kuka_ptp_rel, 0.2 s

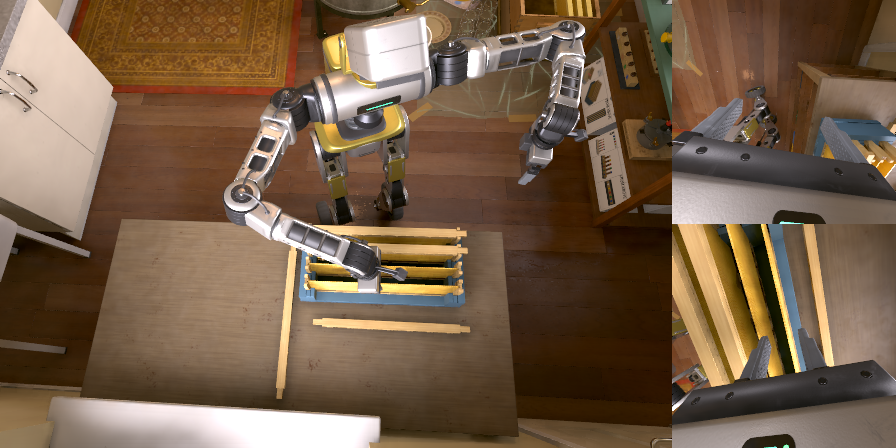R joints 103 38 -104 90 -75 70 -20, 508 -129 208, 10 24 -97, 94 -35 1, 39. L joints 119 85 -104 122 -80 101 -82, 328 360 251, 0 0 -100, 87 -50 0, 110. Torso joints 451. Base. Camera 701 -254 1293, -33 6 -94, 29 96 -5

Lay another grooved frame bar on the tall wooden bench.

R: PTP_REL {A1 3.05, A2 3.57, A3 -1.89, A4 12.57, A5 -1.82, A6 -1.99, A7 8.61}
L: PTP_REL {A1 -0.01, A2 0.05, A3 -0.01, A4 0.04, A5 -0.02, A6 -0.02, A7 -0.01}
